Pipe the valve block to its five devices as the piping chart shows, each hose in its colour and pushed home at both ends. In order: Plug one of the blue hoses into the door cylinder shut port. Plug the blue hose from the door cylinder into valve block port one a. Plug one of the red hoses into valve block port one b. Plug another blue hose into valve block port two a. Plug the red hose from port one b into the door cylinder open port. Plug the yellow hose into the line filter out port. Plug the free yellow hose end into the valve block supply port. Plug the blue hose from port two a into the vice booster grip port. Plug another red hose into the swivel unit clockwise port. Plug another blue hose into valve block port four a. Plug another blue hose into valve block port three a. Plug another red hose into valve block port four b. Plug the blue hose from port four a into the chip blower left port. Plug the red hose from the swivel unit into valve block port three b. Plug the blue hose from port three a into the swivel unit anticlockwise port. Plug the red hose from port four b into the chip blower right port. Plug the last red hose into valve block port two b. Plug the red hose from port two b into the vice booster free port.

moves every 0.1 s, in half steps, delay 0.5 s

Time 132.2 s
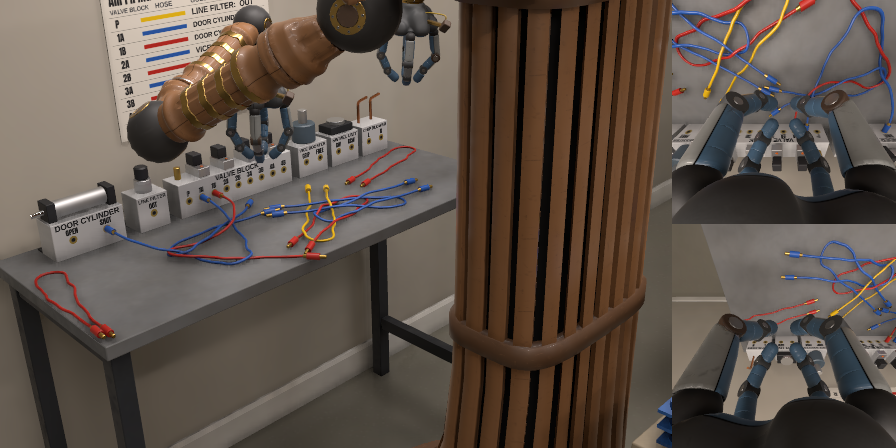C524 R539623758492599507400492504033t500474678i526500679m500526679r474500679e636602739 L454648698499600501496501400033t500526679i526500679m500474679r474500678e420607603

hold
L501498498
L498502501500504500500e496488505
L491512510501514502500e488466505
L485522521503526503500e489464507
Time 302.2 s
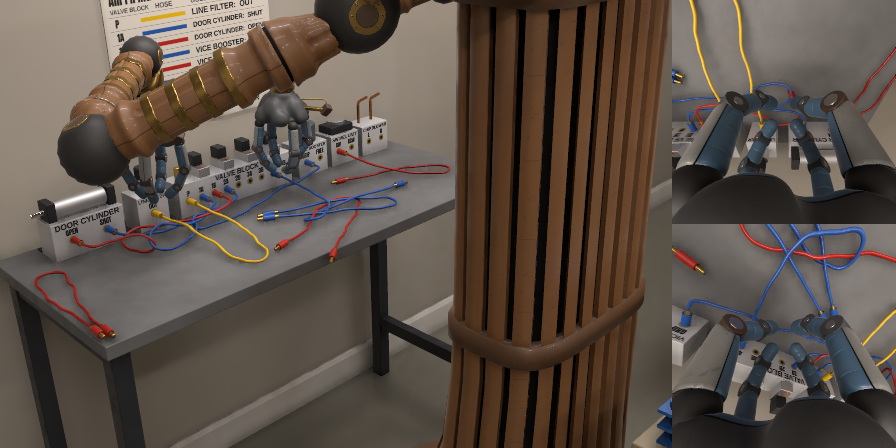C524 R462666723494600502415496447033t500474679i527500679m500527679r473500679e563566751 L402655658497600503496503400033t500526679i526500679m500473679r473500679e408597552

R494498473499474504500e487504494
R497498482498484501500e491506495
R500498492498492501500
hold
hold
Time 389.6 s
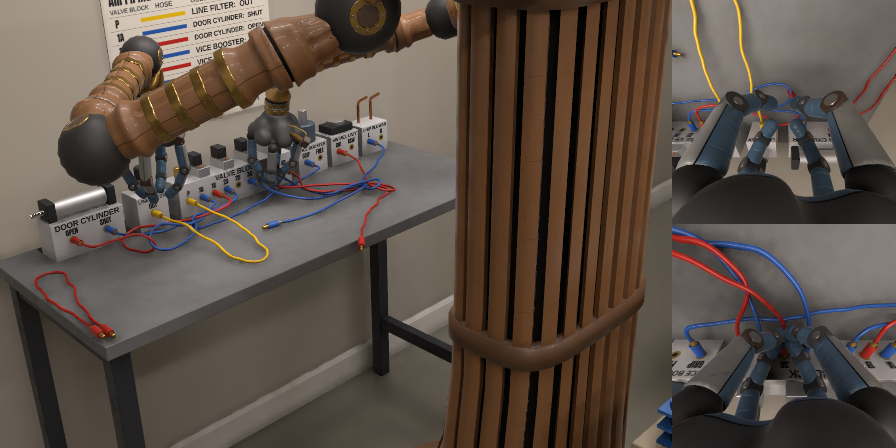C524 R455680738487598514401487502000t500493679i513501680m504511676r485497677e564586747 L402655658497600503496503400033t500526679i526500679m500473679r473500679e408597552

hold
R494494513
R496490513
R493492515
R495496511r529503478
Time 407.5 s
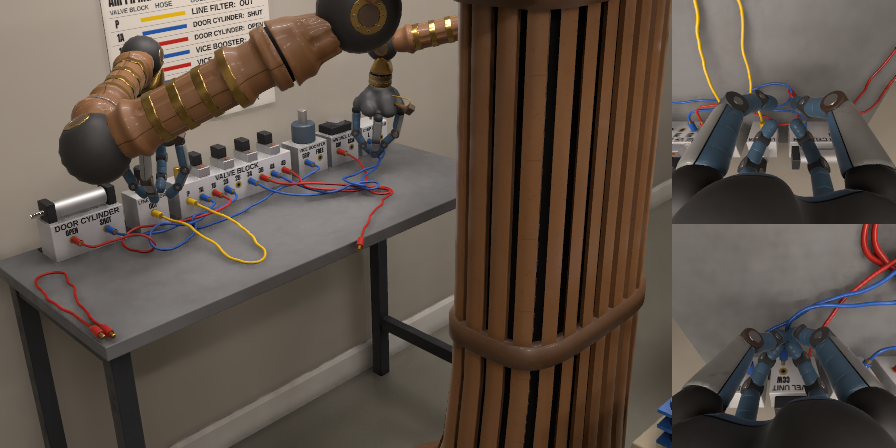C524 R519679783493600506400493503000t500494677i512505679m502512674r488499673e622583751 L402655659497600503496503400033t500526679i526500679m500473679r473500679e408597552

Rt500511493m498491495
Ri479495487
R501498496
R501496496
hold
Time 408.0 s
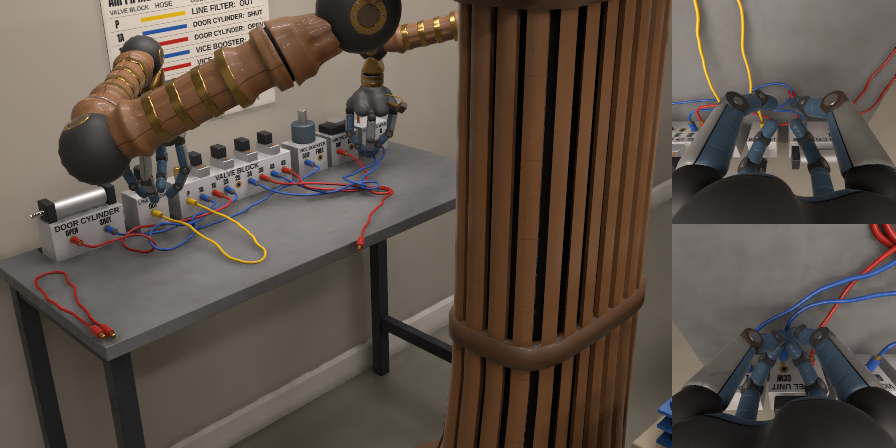C524 R517680786496600504400495504000t500494678i513505679m502513674r488499674e617583752 L402655658497600503496503400033t500526679i526500679m500473679r473500679e408597552

R501498498
hold
hold
hold
R498494501499500498500
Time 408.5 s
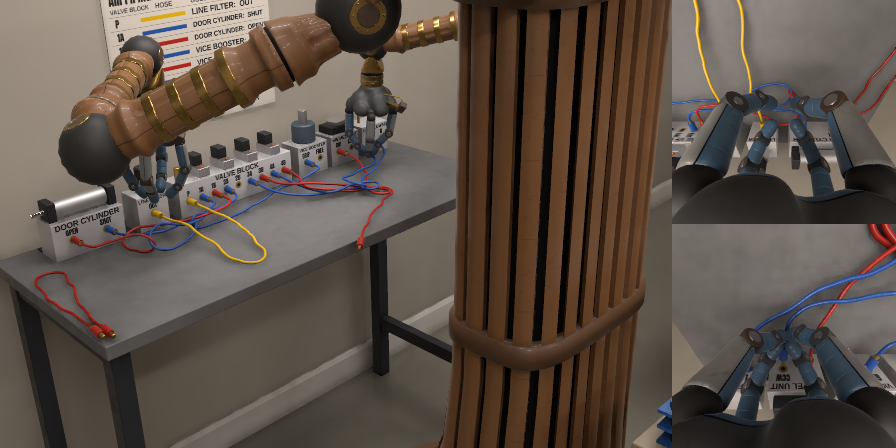C524 R517679785496600504400495504000t500494678i513505679m502513674r487499674e617583752 L402655658497600503496503400033t500526679i526500679m500473679r473500679e408597552

R495490503497500497500
R494490505497500497500e475488507
R496492507497500497500
R494496505
R495504503
R497506503
R497504503
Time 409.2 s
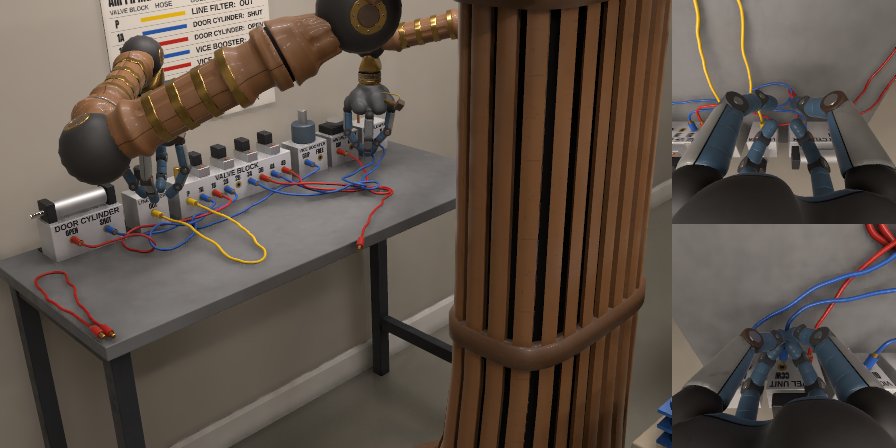C524 R516679786497600502400497504000t500494678i513505679m502513674r487499674e615583752 L402655659497600503496503400033t500526679i526500679m500473679r473500679e408597552

R496504505
R494504505
R495500503
R497496503
R499494504
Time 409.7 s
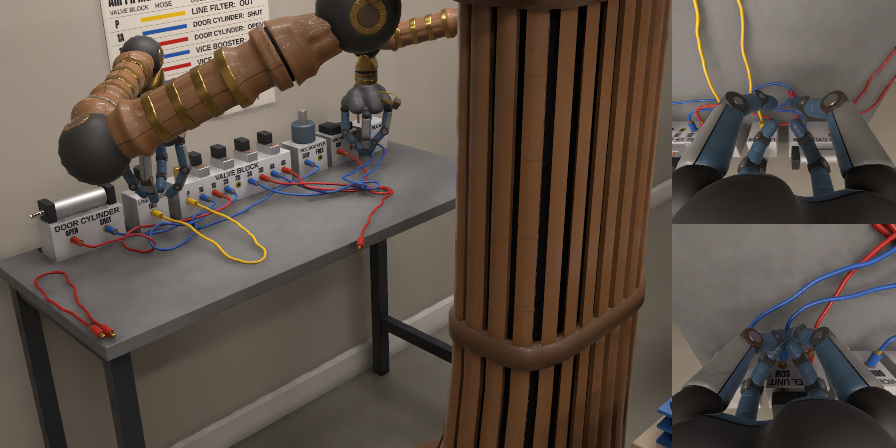C524 R514679788498600501400498504000t500494678i513505679m502513674r487499674e612582753 L402655659497600503496503400033t500526679i526500679m500473679r473500679e408597552

R499494504
hold
Rt500513492i477496485m498489493r510501494
R502496501t500515490i473496483m498485491r514501492
Rt500518488i470495479m498482488r517501489
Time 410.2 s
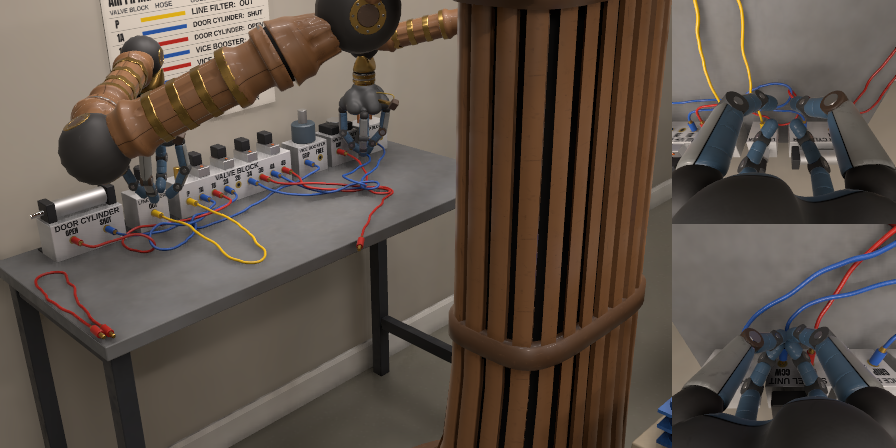C524 R513680789498600501400498504000t500494678i513505679m502513674r487499674e610582753 L402655659497600503496503400033t500526679i526500679m500473679r473500679e408597552

Rt500520486i467495476m498478485r520501486
R500498500502500501500t500519487i469496478m498481487r518501488
R502500501510500507500t500513492i476496485m498488493r511501494
R504500501516500515500i478496486m498489494r510501495
R503498503513500512500t500515490i474496482m498486491r513501492
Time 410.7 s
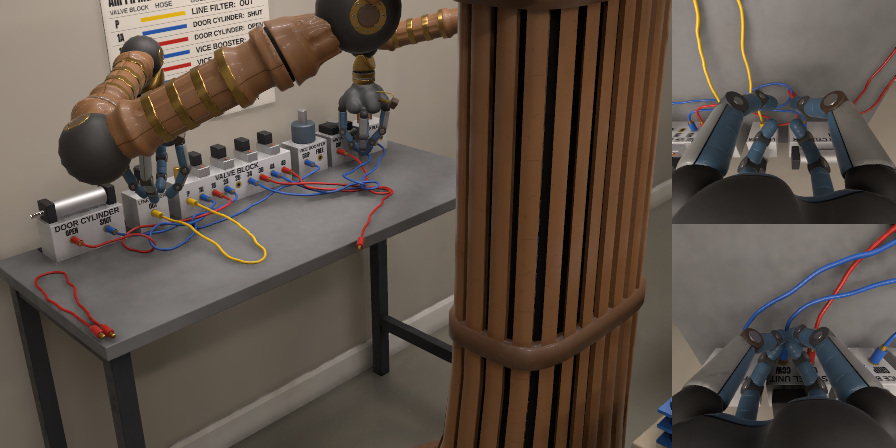C524 R513679790498600501400498504000t500494678i512505679m502513674r487499674e609582753 L402655659497600503496503400033t500526679i526500679m500473679r473500679e408597552

R498496506507500506500t500518488i469496479m498482488r517501489
R494498507t500521486i466496476m498478485r521500486
R493498508t500523484i463496472m498475482r524501483
R493496510t500525481i460496468m497472479r527501480
R493494510
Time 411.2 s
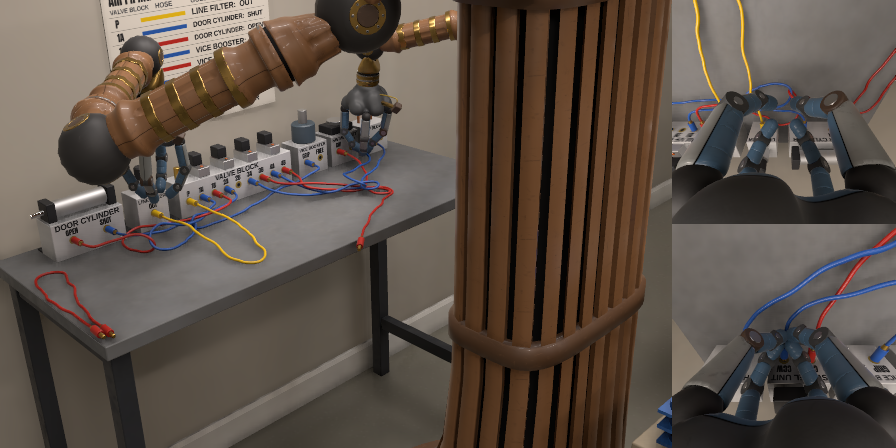C524 R513680790492599508400492503000t500494678i513504680m502513675r487500674e614583752 L402655658497600503496503400033t500526679i526500679m500473679r473500679e408597552

R490494512t500526481
R491494510
hold
hold
R499494502t500525482r526501481
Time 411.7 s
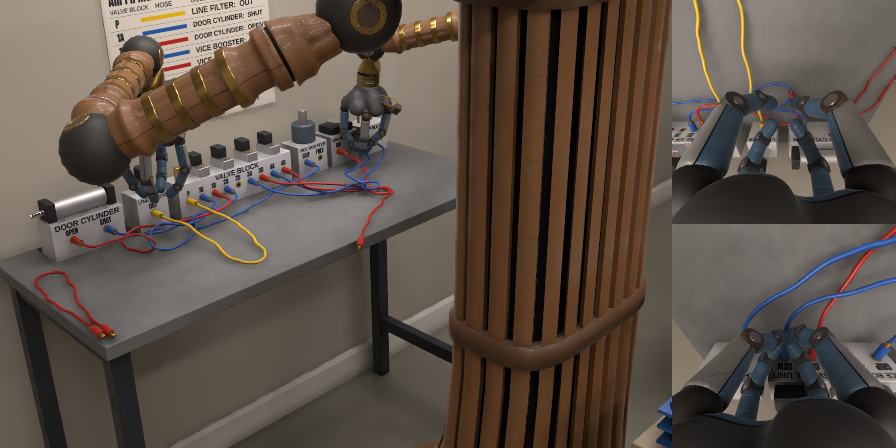C524 R512680791491599509400491503000t500494678i512504679m503512674r488499673e615584752 L402655658497600503496503400033t500526679i526500679m500473679r473500679e408597552

R505494497t500515488i471496478m497482487r517501488e504494501
R503496497t500492499i494496492m497499498r500501499
R504492495t500483501i512496499m498512504r488501505
R509474490500500500500t500484502i514497500m497516505r486502506
R518458480495498496500t500483502i516498502m498514504r489501504
R523454459490492491500t500493501i507499502m500506502
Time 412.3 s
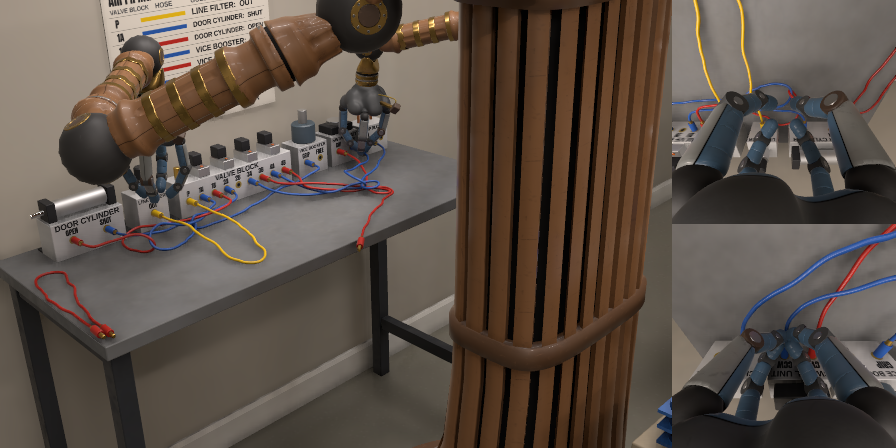C524 R512680792491599509400491503000t500494678i512504679m503512674r488499674e614584752 L402655658497600503496503400033t500526679i526500679m500473679r473500679e408597552

R523460438489482488500t500498500
R514472425491468489500i499500500m500499500e500474506
R506482416493458494500m500499500e498478506
R501490413499454498500
R499494412500452500500
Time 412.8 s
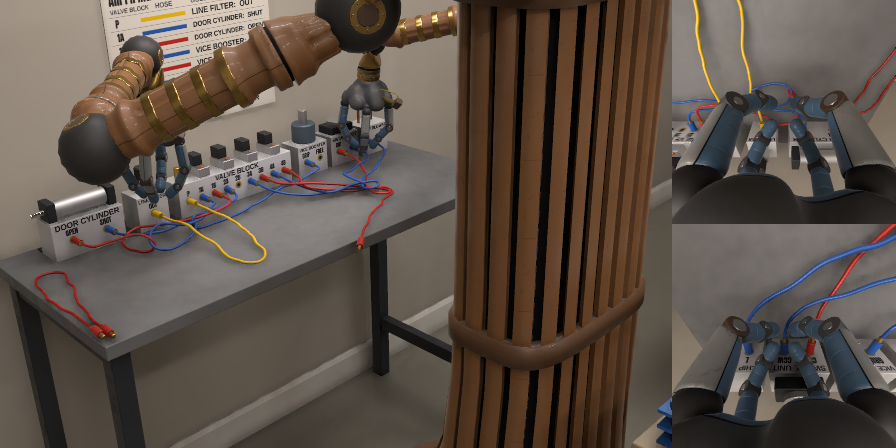C524 R514675790492599508400492503031t500475679i525500678m500526678r476500679e617581753 L402655659497600503496503400033t500526679i526500679m500473679r473500679e408597552

R497494413500452500500
R496494415498452499500
R496496415498452501500e491492503
R495496419499452504500
R495494419499452502500
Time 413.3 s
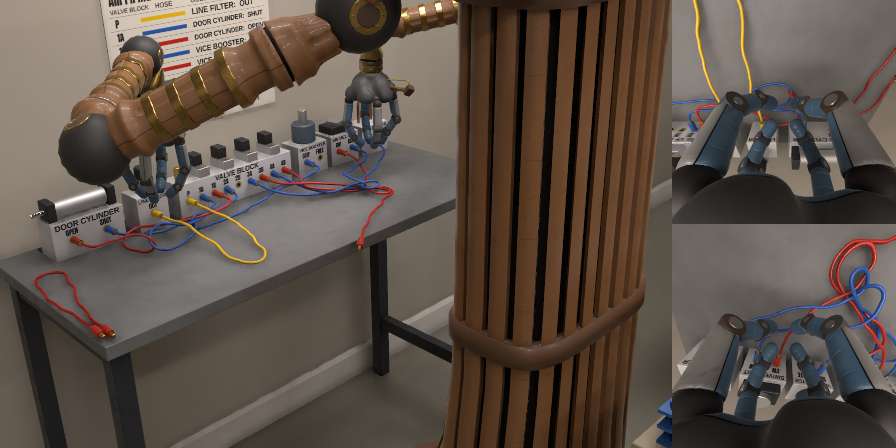C524 R517668770498600502404498473034t500473679i527500679m500527679r474500678e620575754 L402655659497600503496503400033t500526679i526500679m500473679r473500679e408597552

R496494417499452502500
R495494419497452503500
R497498420497452503500
R496498417498452501500e473494506
R496496417498452501500e462488507
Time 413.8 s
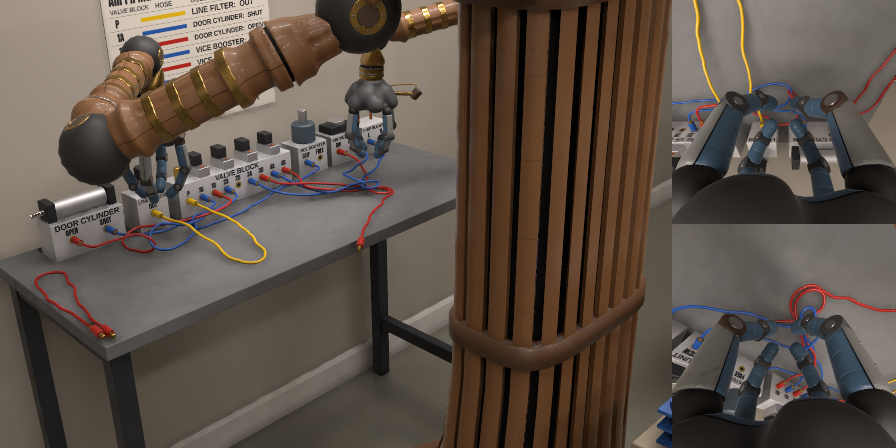C524 R515667745495600501430497429034t500473679i527500679m500526679r474500678e620572754 L402655658497600503496503400033t500526679i526500679m500473679r473500679e408597552

R495496419498452501500
R495498419497452503500
R495496419497452503500
R497498420498454501500
R497500420498454501500
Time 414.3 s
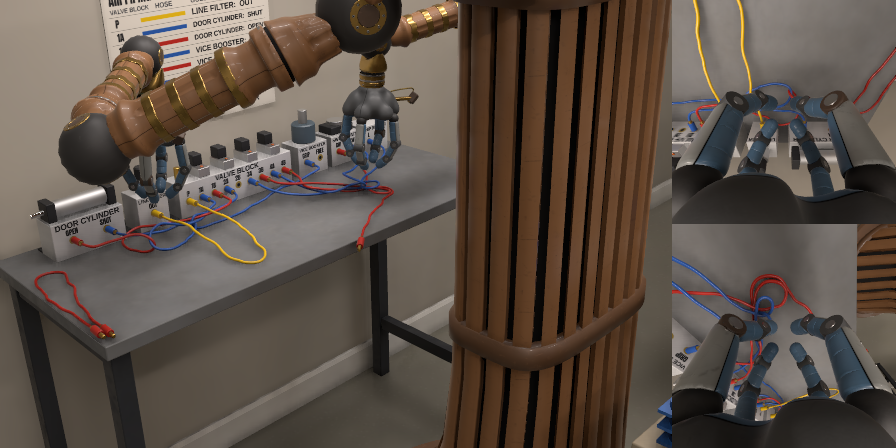C524 R514666724493600498465495406034t500473679i527500679m500526679r474500678e616571755 L402655658497600503496503400033t500526679i526500679m500473679r473500679e408597552

R496500417498452501500
R495500419496452501500
R495500421496452501500
R496498422498454501500
R498498424498456501500e429496493
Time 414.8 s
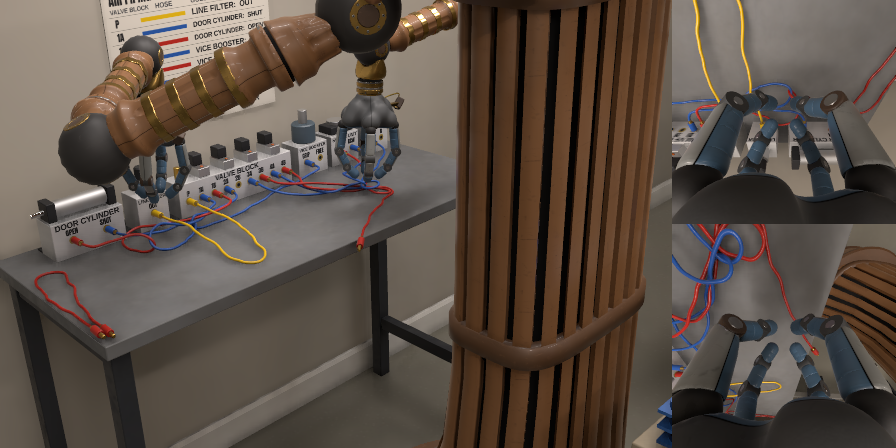C524 R512666700494600493515494401034t500473679i527500679m500526679r474500678e602571756 L402655658497600503496503400033t500526679i526500679m500473679r473500679e408597552

R499498433496462501500
R498498445496468499500
R498498460498476499500
R500500473498484501500
R503500484
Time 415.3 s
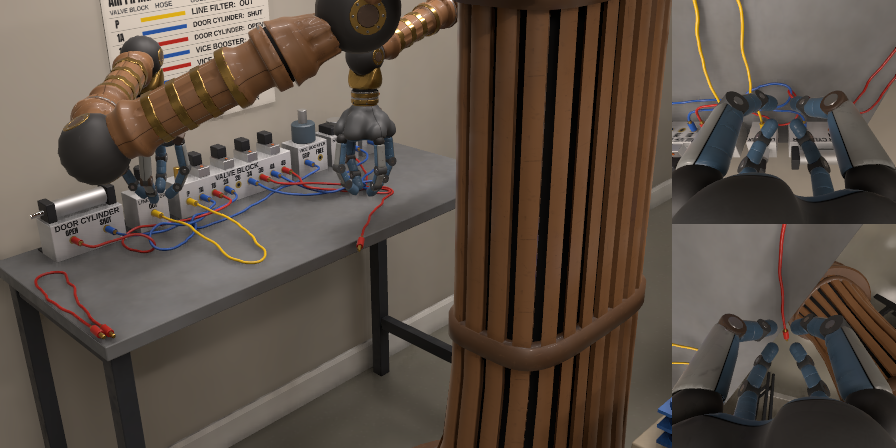C524 R511666680497599489553492416034t500473679i527500679m500526679r474500679e587571756 L402655658497600503496503400033t500526679i526500679m500473679r473500679e408597552

R504500495500498500500
hold
R502498501
hold
hold
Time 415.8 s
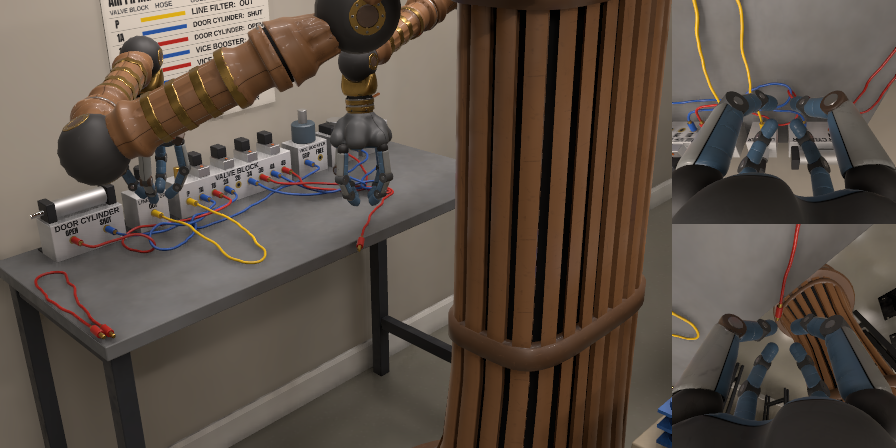C524 R510666666501599486575490434034t500473679i527500679m500526679r474500679e574571754 L402655658497600503496503400033t500526679i526500679m500473679r473500679e408597552

hold
R504500501
hold
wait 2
R502512501504502501500
R499526502510506501500
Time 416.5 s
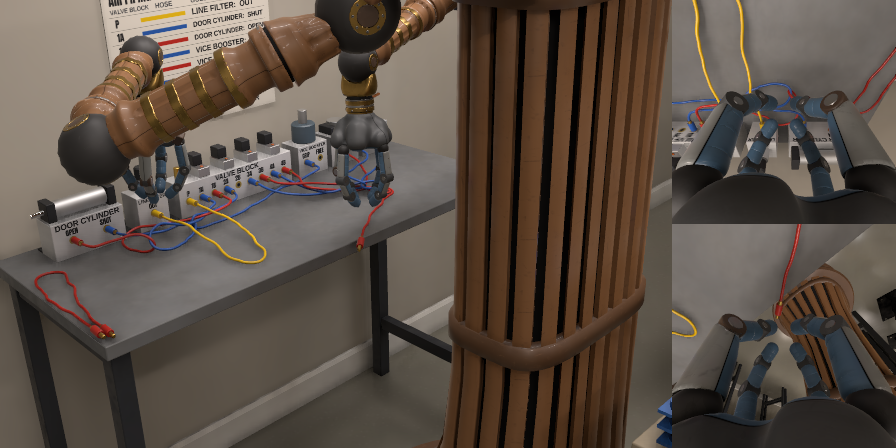C524 R510666665501599486575490435034t500473679i527500679m500526679r474500679e573571753 L402655658497600503496503400033t500526679i526500679m500473679r473500679e408597552

R496540505516510501500
R496552507523512501500
R496556507523510501500
R498556506518510501500
R499550502515506500500
R500542500510502501500
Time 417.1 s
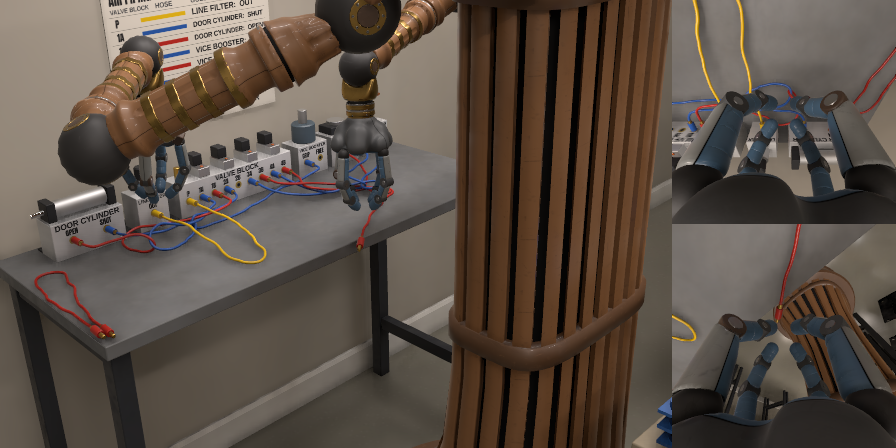C524 R510669666501599490574493433034t500473679i527500679m500526679r474500679e571573753 L402655658497600503496503400033t500526679i526500679m500473679r473500679e408597552

R502532501506502502500
R502524501
R502512501502500501500
Rr497500503
Rr496500503
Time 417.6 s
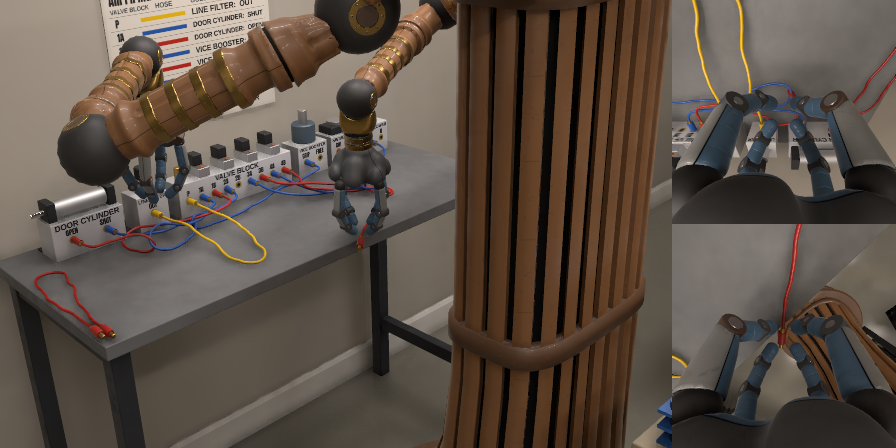C524 R508684668501600507567505426034t500473679i527500679m500526679r474500679e560581747 L402655658497600503496503400033t500526679i526500679m500473679r473500679e408597552

Ri499500500r495500504
Rt500502500i498500500m500497499r497500503
Rt500504500i495500500m500495500r500500503
Rt500504500m500495500
Rt500504500i495500500m500495500r500500502
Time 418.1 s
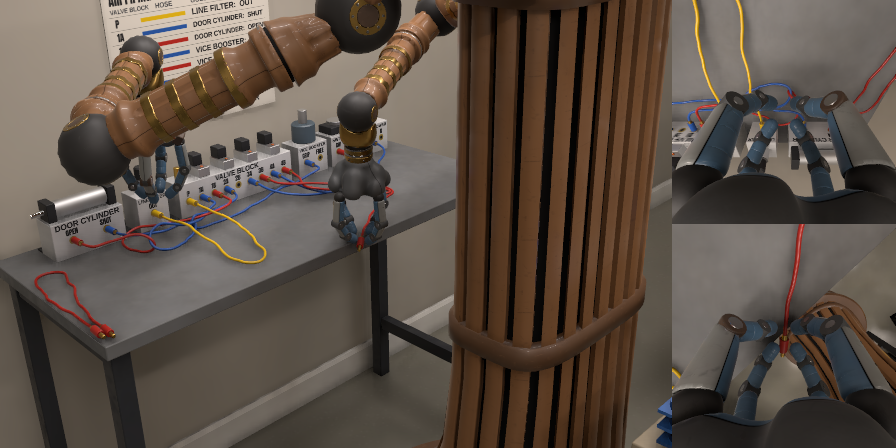C524 R507688668499600510567508426033t500473679i527500679m500526679r477500676e559584746 L402655658497600503496503400033t500526679i526500679m500473679r473500679e408597552

Rt500504500i495500500m500495500r501500502
Rt500504500i495500500m500495500
Rt500504500i495500500m500500499r496500502
Rt500504500i495500500m500500499
Rt500504500i495500500
Rt500504500i495500500
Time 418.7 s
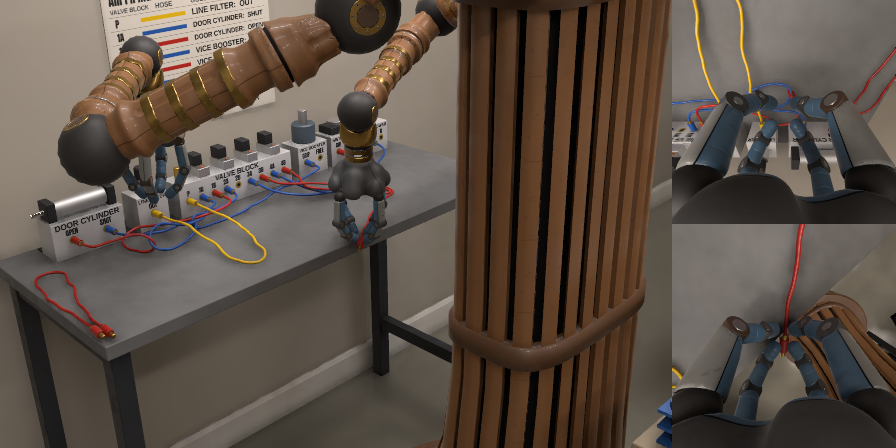C524 R507688668499600510567508426024t500478679i522500679m500521679r480500677e559584746 L402655658497600503496503400033t500526679i526500679m500473679r473500679e408597553

Rt500504500i495500500
Rt500504500i495500500
R502510499t500505500i495500500
Rt500505500i494500500
R502510499t500506499i499500499
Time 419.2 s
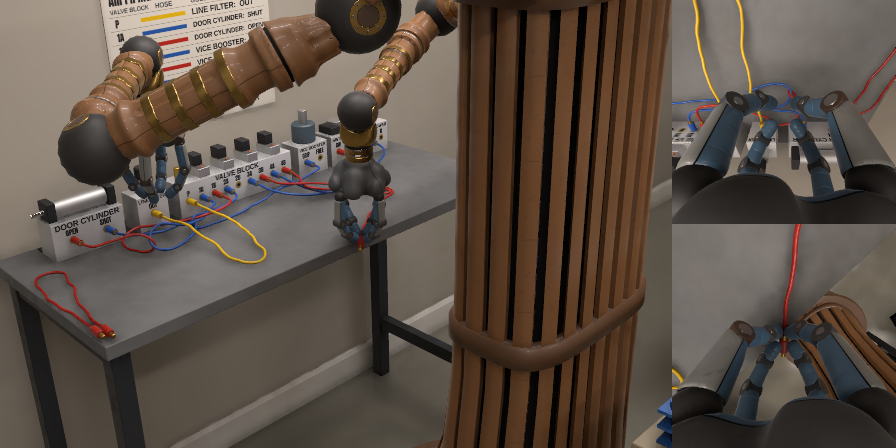C524 R508688669500599510567508426016t500484678i515500679m500520679r480500677e559584746 L402655658497600503496503400033t500526679i526500679m500473679r473500679e408597553

R501502502496500499500t500507499
R500490508492500500500t500505498i495499497m500498499r500499500
R495476517489504501500t500513492i479498489m500484492r515500493
R490464526489508501500t500522484i465497477m500470481r529500482
R486464531489508501500t500518488i471498481m500476485r523500486
